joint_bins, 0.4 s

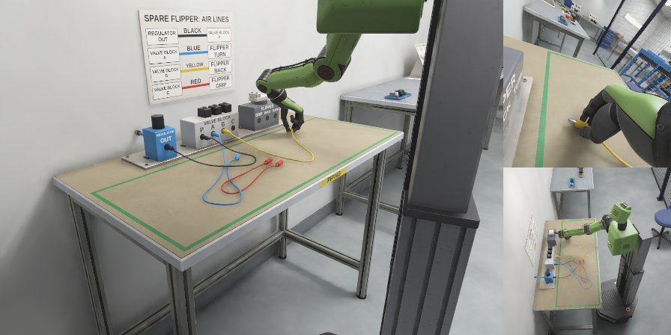R joints 18 36 54 -95 125, 369 -576 876, 5 -8 -100, -78 -62 2, 7, tips 14 36 124, 24 58 126, 6 58 125, -10 40 62. Torso joints 857. Base. Camera -42 713 1245, 38 -85 -37, -91 -41 -1

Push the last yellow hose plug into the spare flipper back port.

107 136 170 132 90 0 128 128 128 128 127 128 128 128 128 128 128 126 128 128 128 128
